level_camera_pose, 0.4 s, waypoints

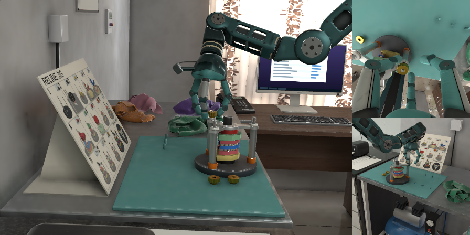R 97 257 1188, 0 100 0, 29 0 96, 46, tips 0 -32 153, 27 15 153, -27 16 152. Base. Camera 400, 1 23 97, 100 -3 0
R524564547500600500529500596046t500500500i500500500m500500500 B500500500

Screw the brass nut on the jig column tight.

R522564540500600500529500596046t500501500m501500500 B500500499
